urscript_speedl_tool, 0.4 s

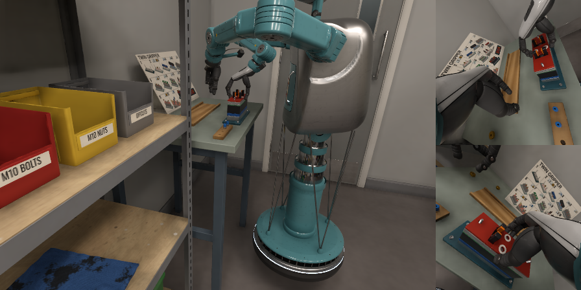R 100 259 1241, -1 100 -2, -96 -1 28, 55, tips 15 12 124, 24 81 125, 6 81 125. L -15 205 1087, 1 100 -2, 30 -2 -95, 15, tips 15 -26 125, 15 -68 126, 6 -43 74. Base. Camera 1210, 1 37 93, 100 -3 0

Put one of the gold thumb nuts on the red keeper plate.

speedl(in_tool([0.000, 0.000, 0.000, 0.00, 0.00, 0.00]), a=5) # right
rq_move(64) # right
set_thumb([0.000, -0.023, 0.000]) # right
set_index([0.000, 0.021, 0.000]) # right
set_middle([0.000, 0.023, 0.000]) # right
speedl(in_tool([0.000, 0.000, 0.000, 0.00, 0.00, 0.00]), a=5) # left
rq_move(214) # left
set_thumb([0.000, 0.000, 0.000]) # left
set_index([0.000, 0.000, 0.000]) # left
set_middle([0.000, 0.000, 0.000]) # left
set_base([0.000, 0.000, 0.000])
